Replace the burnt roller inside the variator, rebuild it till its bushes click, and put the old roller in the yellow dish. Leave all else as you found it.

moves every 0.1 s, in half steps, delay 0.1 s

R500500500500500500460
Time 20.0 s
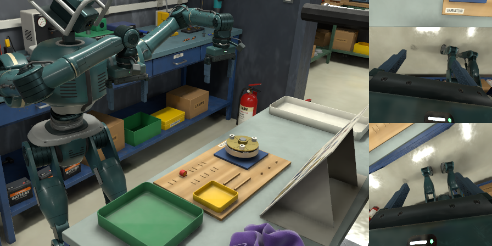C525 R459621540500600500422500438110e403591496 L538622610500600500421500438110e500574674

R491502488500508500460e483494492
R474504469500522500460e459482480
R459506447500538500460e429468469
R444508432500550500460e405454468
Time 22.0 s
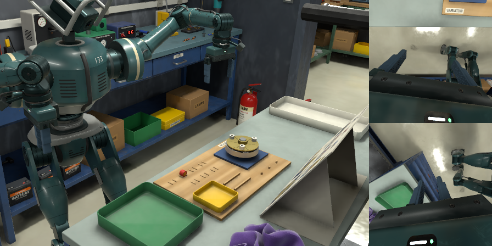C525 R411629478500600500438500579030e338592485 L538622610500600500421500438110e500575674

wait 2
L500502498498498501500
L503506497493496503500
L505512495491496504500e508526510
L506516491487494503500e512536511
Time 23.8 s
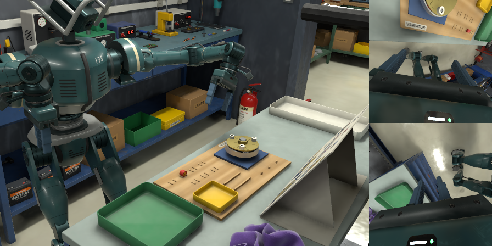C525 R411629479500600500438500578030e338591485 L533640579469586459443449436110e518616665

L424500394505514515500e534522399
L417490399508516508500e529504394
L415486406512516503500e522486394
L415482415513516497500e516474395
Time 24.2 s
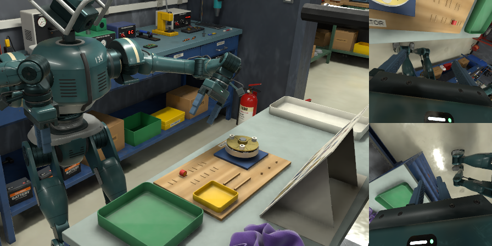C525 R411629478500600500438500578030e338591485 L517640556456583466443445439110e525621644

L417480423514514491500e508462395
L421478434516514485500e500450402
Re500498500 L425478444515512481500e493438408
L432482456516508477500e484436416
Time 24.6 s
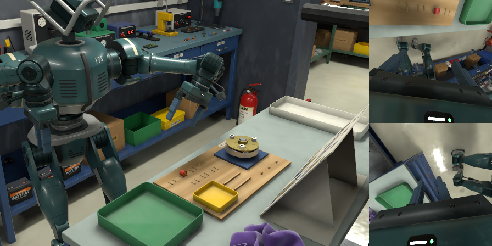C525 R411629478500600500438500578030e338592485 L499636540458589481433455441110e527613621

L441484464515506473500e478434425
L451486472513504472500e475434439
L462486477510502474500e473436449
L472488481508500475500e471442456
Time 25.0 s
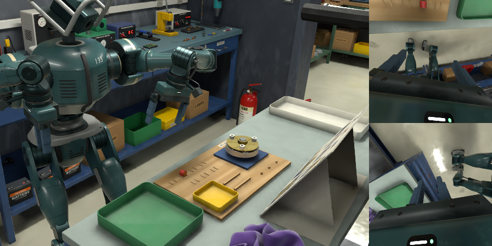C525 R411629478500600500438500578030e338592485 L486633531475597493423476440110e523599604

L479490485508498475500e471450465
L484492490505498479500e474456471
L487494493504498482500e478464479
L491494496503498486500e483474486
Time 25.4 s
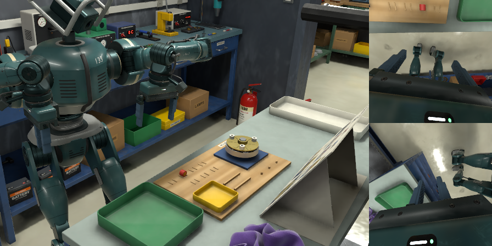C525 R411629478500600500438500578030e338592485 L481631528493600499421494439110e517588596

L497496497502498492500e488484491
L499498498501500496500
hold
hold
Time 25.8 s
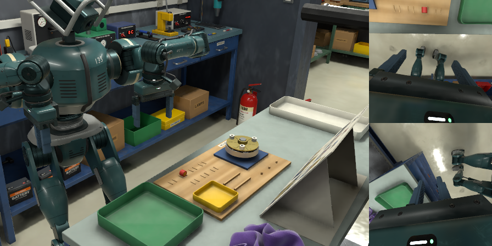C525 R411629478500600500438500578030e338592485 L480630527500600500422500438110e514584594

hold
B501501501
B503505502
B505510505
B508516508
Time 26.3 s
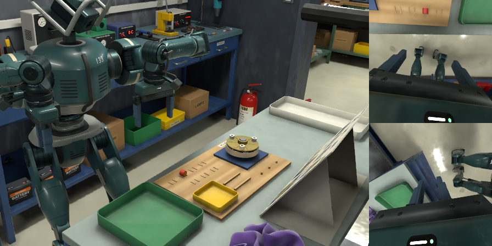C525 R413629479500600500438500578030e339592485 L481630528500600500422500438110e515584594

B511521511
B513525513
R502500500 B515529515
B517532516
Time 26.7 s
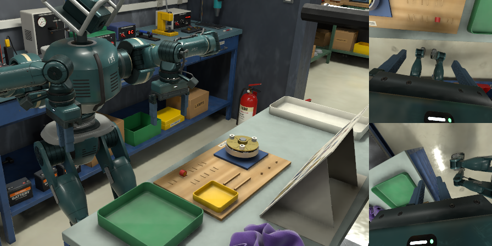C525 R427629481500600500435500576030e352592485 L494630533500600500424500435110e524584600

B518535518
B519537519
B519538519
B520538519
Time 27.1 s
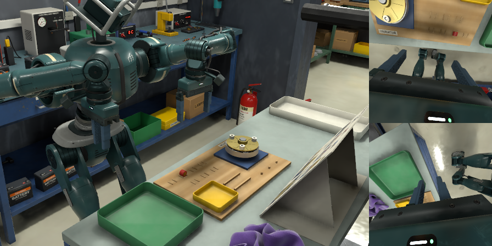C525 R451629487500600500431500572030e374592487 L515630542500600500428500431110e540584609

B519537519
B518534518
B517532516
B515529515
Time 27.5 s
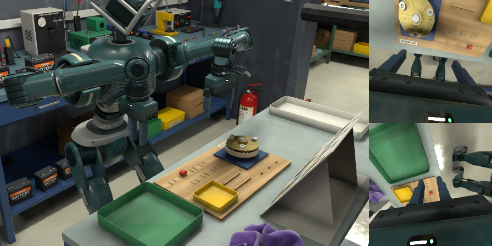C525 R474629493500600500427500568030e398592489 L535630552500600500432500427110e557584621

B513526513
B511521511
B509517509
B506511506
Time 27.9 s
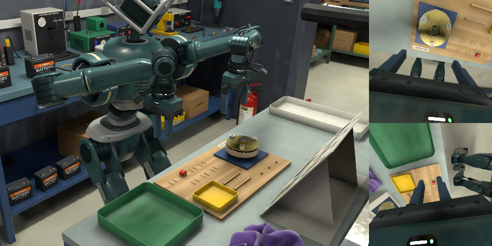C525 R490629498500600500425500566030e415592492 L548630559500600500434500425110e569584630

B503505503
hold
hold
hold
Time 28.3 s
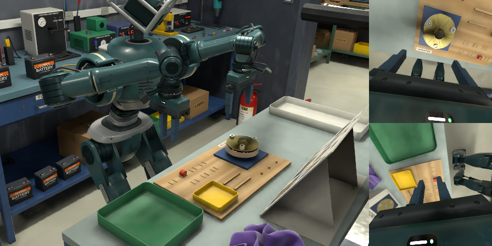C525 R493629499500600500424500565030e420592492 L551630560500600500435500424110e572584632

hold
L516516491500500500460
L535534483500500500460
L553554475500500500460
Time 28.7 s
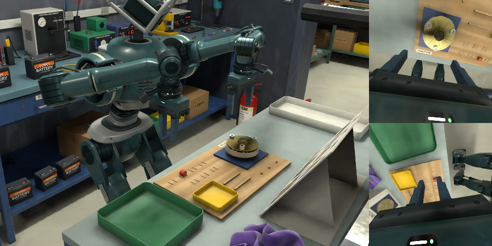C525 R492629499500600500424500565030e420592492 L553632559500600500435500424101e572585632

L562564471500502500460
L557568474500502500460
L541564481498500500460
L523552491498500500460
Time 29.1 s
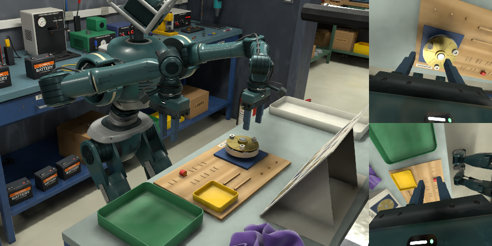C525 R493629499500600500424500565030e420592492 L565645554500600501434500425065e573592629

L509534496e502510499
L502516499
L498504500
hold
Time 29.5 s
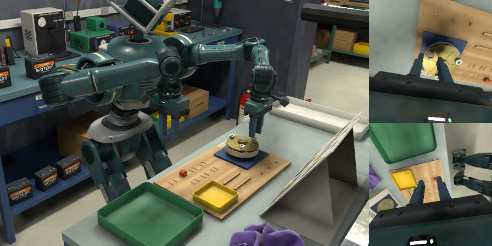C525 R493629499500600500424500565030e420591492 L567652553500600500434500425029e574596628

hold
L502512500
L504522499
L502526499
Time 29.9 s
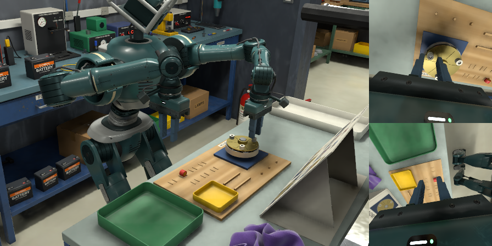C525 R493629499500600500424500565030e420592492 L567653553500600500434500425029e574596628

L500520498
L500512500
hold
hold
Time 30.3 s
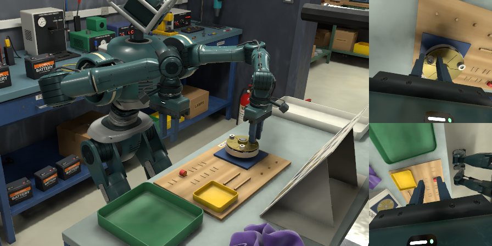C525 R493629499500600500424500565030e420592492 L567657553500600500434500425029e574598628

L500500500500500500471
hold
hold
hold
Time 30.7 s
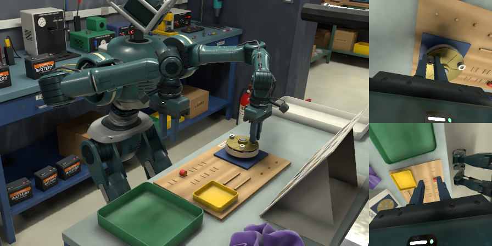C525 R493629499500600500424500565030e420592492 L567657553500600500434500425017e574598628

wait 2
L500484500
L498466500
L486452491
L466460478
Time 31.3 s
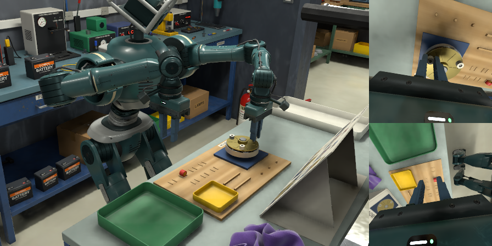C525 R493629499500600500424500565030e420592492 L567653553500600500434500425016e574597628

L444476456
L427492442e465486437
L418500438
L420504438
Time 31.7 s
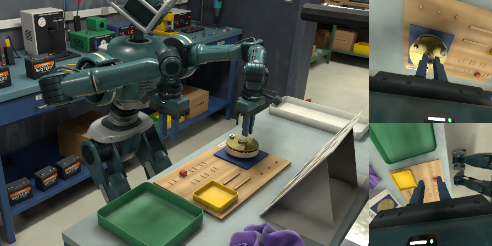C525 R493629499500600500424500565030e420592492 L556648545500600500434500425016e569594619

L429524444
L441548453
L462568471
L483576486e494532482
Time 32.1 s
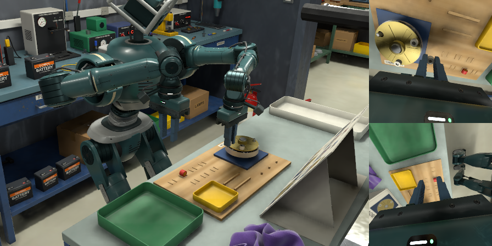C525 R493629499500600500424500565030e420592492 L541653533500600500434500425016e561596605

L497568497
L500550500
L501534502
L502522500
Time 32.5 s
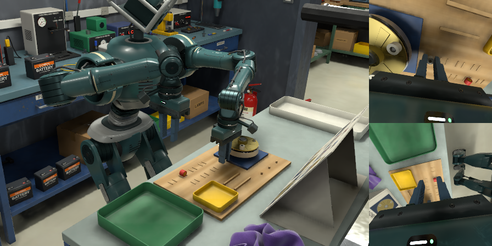C525 R493629499500600500424500565030e420591492 L539667531500600500434500425016e560603603

hold
L500504500
hold
hold
L500502500500500500515
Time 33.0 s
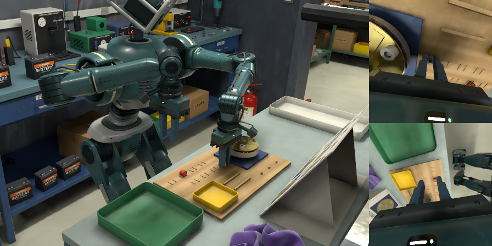C525 R493629499500600500424500565030e420591492 L539670531500600500434500425016e560604603

L500502500500500500513
hold
hold
L500488500
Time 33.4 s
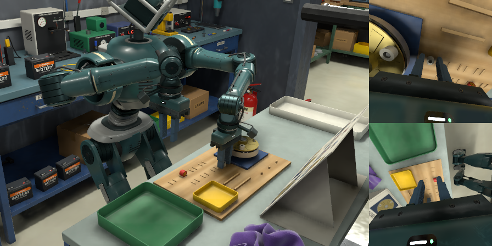C525 R493629499500600500424500565030e420591492 L539670531500600500434500425029e561604603

L500470500
L502446500
L503424503
L520420511e503456515
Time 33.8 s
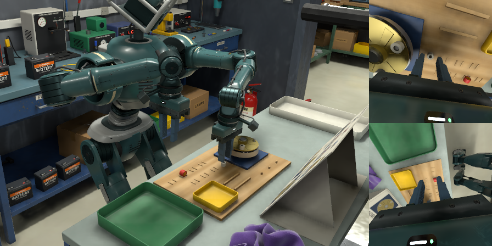C525 R493629499500600500424500565030e420591492 L539662531500600500434500425029e561602603

L546432521
L565458529
L567484530
L550506524
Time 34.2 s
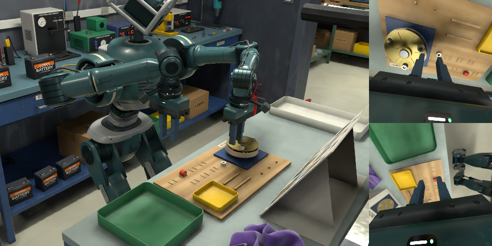C525 R493629499500600500424500565030e420592492 L549650536500600500434499425029e563595609

L524520512
L506520501
hold
L500502500
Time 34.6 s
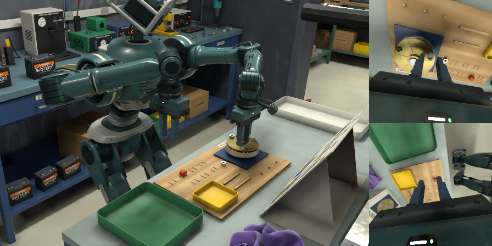C525 R493629499500600500424500565030e420592492 L554653538500600500434500425029e566597613

hold
hold
L502508500
L502518500
L500522500
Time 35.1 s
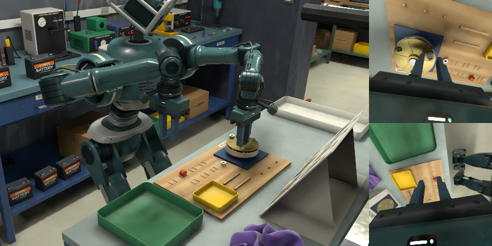C525 R493629499500600500424500565030e420592492 L554653538500600500434500425029e566597613

L500518500
L500510500
hold
hold
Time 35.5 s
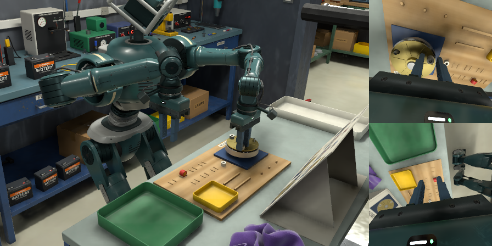C525 R493629499500600500424500565030e420592492 L554657538500600500434500425029e567599613

L500500500500500500471
hold
hold
hold
